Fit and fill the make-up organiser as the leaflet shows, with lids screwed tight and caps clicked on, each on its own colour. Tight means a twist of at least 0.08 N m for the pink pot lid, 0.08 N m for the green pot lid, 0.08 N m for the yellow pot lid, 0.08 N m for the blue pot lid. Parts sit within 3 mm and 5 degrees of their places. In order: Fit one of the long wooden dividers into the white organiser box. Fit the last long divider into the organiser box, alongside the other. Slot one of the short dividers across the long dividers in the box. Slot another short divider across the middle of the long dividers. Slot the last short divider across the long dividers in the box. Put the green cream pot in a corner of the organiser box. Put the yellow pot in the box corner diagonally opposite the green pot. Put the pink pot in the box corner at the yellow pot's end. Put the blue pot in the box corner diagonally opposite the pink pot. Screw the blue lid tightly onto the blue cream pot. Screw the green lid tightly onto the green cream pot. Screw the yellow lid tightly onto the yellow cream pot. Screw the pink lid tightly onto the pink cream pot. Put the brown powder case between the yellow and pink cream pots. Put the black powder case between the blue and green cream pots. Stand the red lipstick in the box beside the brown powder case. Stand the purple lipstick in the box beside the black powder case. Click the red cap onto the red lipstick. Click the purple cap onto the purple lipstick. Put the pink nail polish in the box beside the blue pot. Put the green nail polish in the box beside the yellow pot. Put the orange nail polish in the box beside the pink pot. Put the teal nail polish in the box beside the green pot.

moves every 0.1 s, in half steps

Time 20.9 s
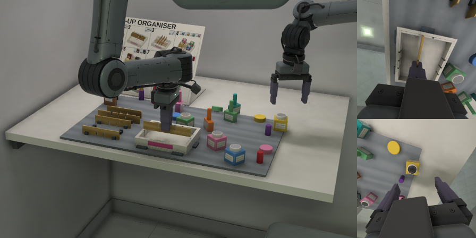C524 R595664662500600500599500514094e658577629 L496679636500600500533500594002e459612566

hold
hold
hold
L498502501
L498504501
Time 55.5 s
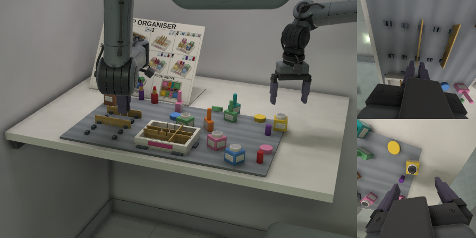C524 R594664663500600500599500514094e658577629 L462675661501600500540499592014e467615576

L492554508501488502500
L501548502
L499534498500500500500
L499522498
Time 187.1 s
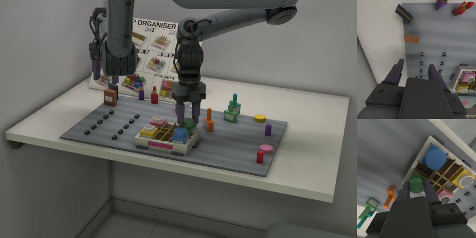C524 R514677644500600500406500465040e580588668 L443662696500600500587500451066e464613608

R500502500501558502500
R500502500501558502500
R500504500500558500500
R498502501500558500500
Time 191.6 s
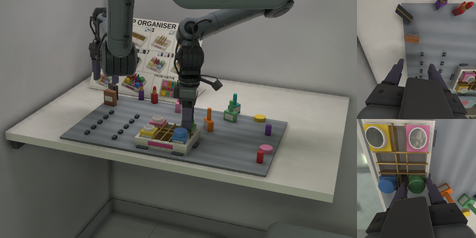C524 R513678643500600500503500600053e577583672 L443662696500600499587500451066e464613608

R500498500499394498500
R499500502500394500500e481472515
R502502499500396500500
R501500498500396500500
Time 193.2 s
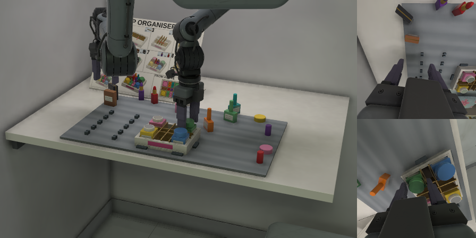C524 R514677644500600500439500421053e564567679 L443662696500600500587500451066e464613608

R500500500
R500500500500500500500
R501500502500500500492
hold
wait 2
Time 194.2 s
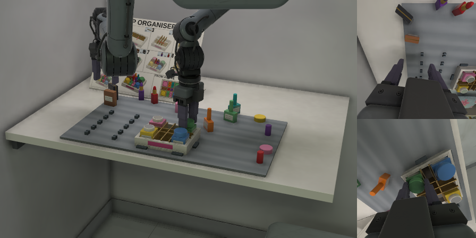C524 R514677644500600500439500421041e564567679 L443662696500600499587500451066e464613608

R500500500500500500492
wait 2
R500500500500502500500
R500500500500508500500
R500502500500514500500
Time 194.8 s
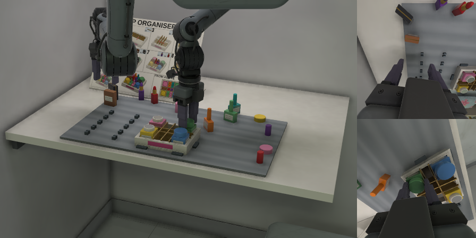C524 R514677644500600500437500422040e564567679 L443662696500600499587500451066e464613608

R500502500500520500500
R500502500500526500500
R500502500500530500500
R500502500500532500500
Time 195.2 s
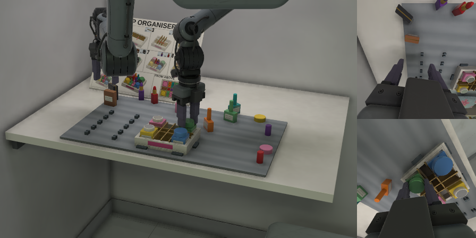C524 R514677644500600500424500435040e566569678 L443662696500600500587500451066e464613608

R500502500500534500500
R500502500500534500500
R500502500500532500500
R500502500500532500500
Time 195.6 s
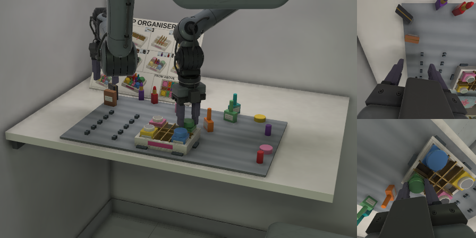C524 R514678644500600500409500459040e569572678 L443662696500600500587500451066e464613608

R500502500500534500500
R500502500500534500500
R500502500500534500500
R500502500500534500500
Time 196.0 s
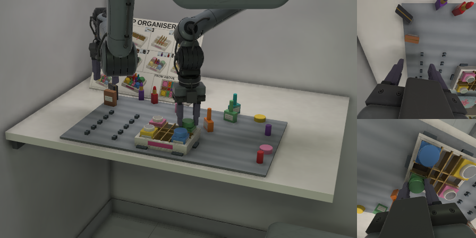C524 R513678644500600501402500480040e571575677 L443662696500600500587500451066e464613608

R500502500500534500500
R500502500500532500500
R500502500500532500500
R500502500500534500500
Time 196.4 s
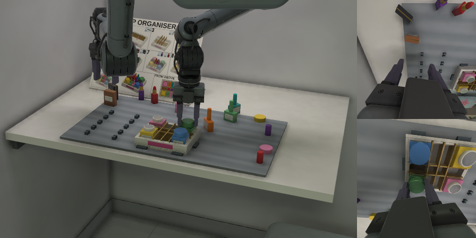C524 R513678644500600500400500508040e573578675 L443662696500600500587500451066e464613608

R500502500500534500500
R500502500500532500500
R500502500500532500500
R500502500500534500500
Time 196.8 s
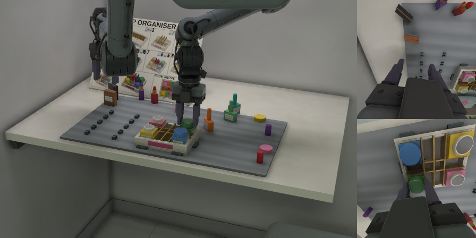C524 R513678644500600500404500529040e575580674 L443662696500600499587500451066e464613608

R500502500500534500500
R500502500500532500500
R500502500500532500500
R500502500500534500500
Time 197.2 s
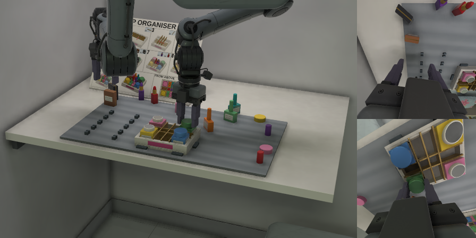C524 R513678644500600500416500555040e577583672 L443662696500600500587500451066e464613608

R500502500500534500500
R500502500500532500500
R500502500500532500500
R500502500500534500500
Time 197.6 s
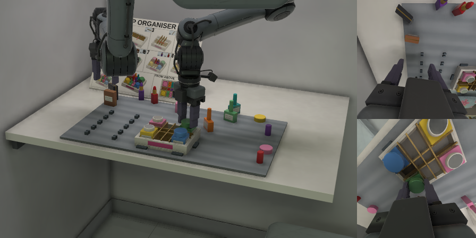C524 R513678644501600500432500574040e578585670 L443662696500600500587500451066e464613608

R500502500500534500500
R500502500500532500500
R500502500500532500500
R500502500500534500500
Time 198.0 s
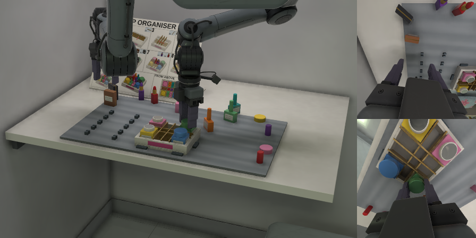C524 R513678644501600500450500587040e580588669 L443662696500600500587500451066e464613608

R500502500500534500500
R498502501500532500500
R498502501500532500500
R500502500500534500500
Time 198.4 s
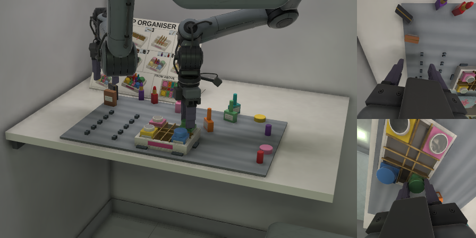C524 R513678644501600500476500597040e581590667 L443662696500600499587500451066e464613608

R500502500501534502500
R500500500500532500500
R498502501500532500500
R498502501500528500500
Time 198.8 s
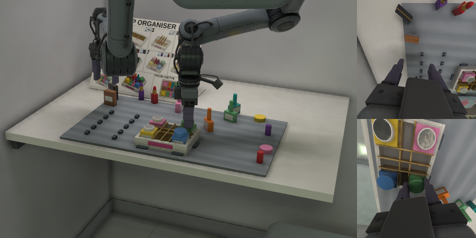C524 R513678644501600500500500600040e582592665 L443662696500600499587500451066e464613608

R498502501500520500500
R498500501500514500500
R498500501500512500500
R498502501500512500500
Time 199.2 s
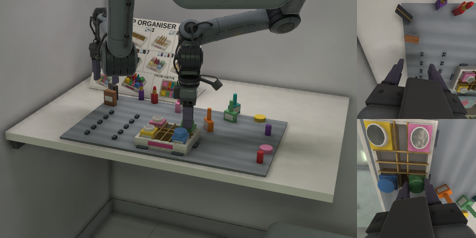C524 R513678644501600500509500600040e582593664 L443662696500600499587500451066e464613608

R498502501500512500500
R498502501501512502500
R498502501501512502500
R498502501500512500500
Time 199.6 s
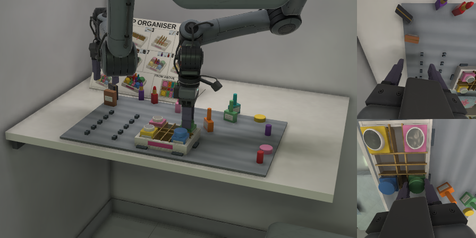C524 R513678644500600500517500598041e583594663 L443662696500600499587500451066e464613608

R500500500500496500500
hold
hold
hold
hold
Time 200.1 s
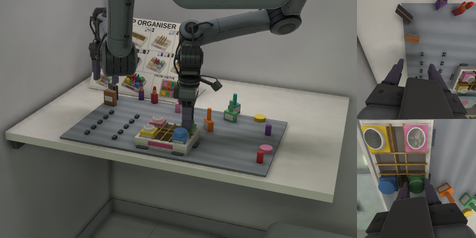C524 R513678644500600500516500599040e583594663 L443662696500600500587500451066e464613608

R500500500500496500500
R500500500500492500500e493488512
R500500500500492500500
hold
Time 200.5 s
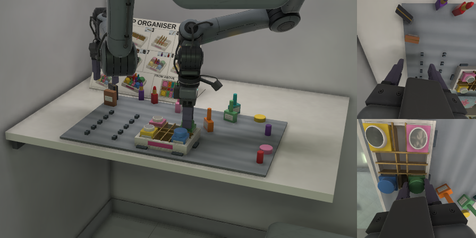C524 R513678644500600500511500599040e582592665 L443662696500600500587500451066e464613608

hold
R500500500500500500516
hold
hold
hold
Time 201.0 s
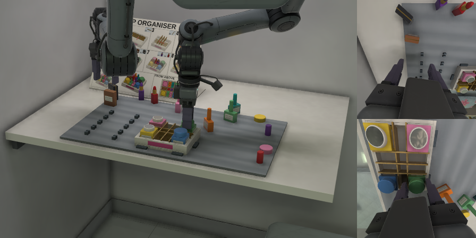C524 R513678644500600500511500599048e582592665 L443662696500600500587500451066e464613608

hold
hold
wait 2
R500488500
R502474499500496500500e494482518
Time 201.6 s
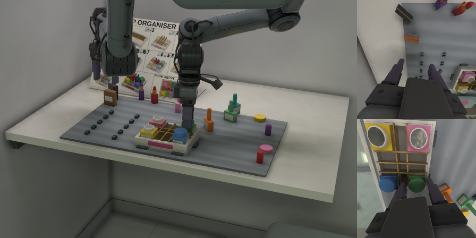C524 R513676644500600500511500599056e582592665 L443662696500600499587500451066e464613608

R505462505500488500500e492464533
R513454511500480500500e497454542
R523462517500472500500e504444547
R532476520499466498500e511438549
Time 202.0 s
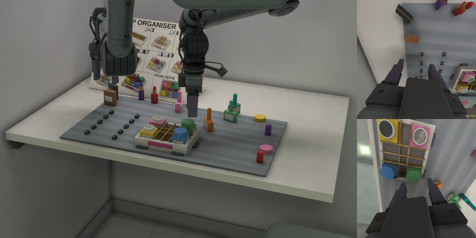C524 R517668646500600500493500600056e582582674 L443662696500600500587500451066e464613608

R539484523499462498500e514434546
R542488526498462501500e524444537
R543494528498462501500
R545500529500462500500
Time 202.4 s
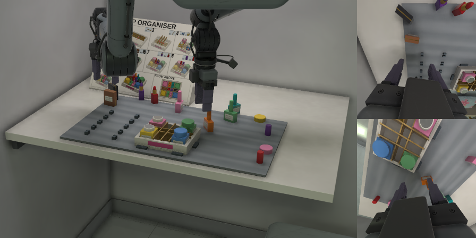C524 R526666652500600500465500594056e587571681 L443662696500600500587500451066e464613608

R545500529500462500500
R547500529500462500500
R547500529500462500500
R547500529500464500500e550484503
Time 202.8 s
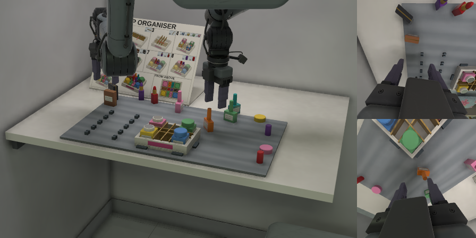C524 R536666658500600500439500580056e597566684 L443662696500600500587500451066e464613608

R547502529500462500500
R547502531500462500500
R548500533500462500500
R547500531500462500500
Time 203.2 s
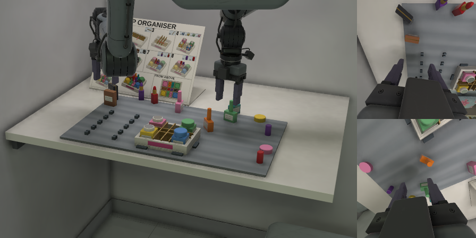C524 R547666665500600500419500559056e608561684 L443662696500600500587500451066e464614608

R547500529500464500500
R546500527500464500500
R547500529500462500500
R546502531500462500500e534472497
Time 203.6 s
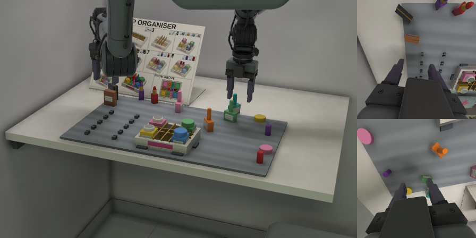C524 R557666671500600500406500534056e618556683 L443662696500600500587500451066e464614608

R547502531500462500500
R547500531500462500500
R547500531500462500500
R546502531500462500500
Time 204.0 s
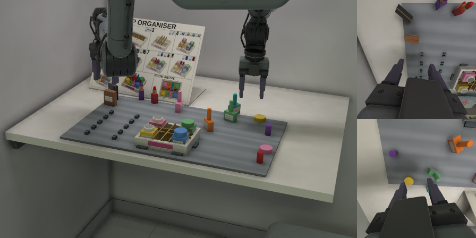C524 R568666678500600500400500505056e625551682 L443662696500600500587500451066e464614608

R545504529500462500500e535492484
R543510528500462500500
R537530523500464500500
R527550518500466500500e509530485
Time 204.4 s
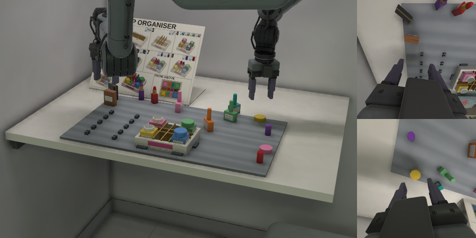C524 R577671684500600500403500477056e631550679 L443662696500600500587500451066e464614608

R514560507500474500500
R504558501500484500500e492540492
R500544500502490499500
R500528500502492499500
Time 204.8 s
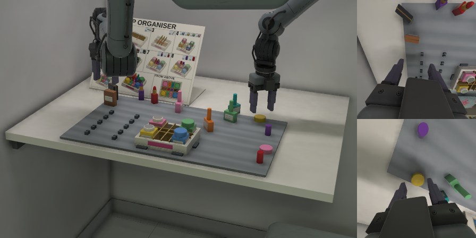C524 R578681685500600500406500466056e629558677 L443662696500600499587500451066e464614608

R498512501
hold
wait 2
R500502500
R499506498
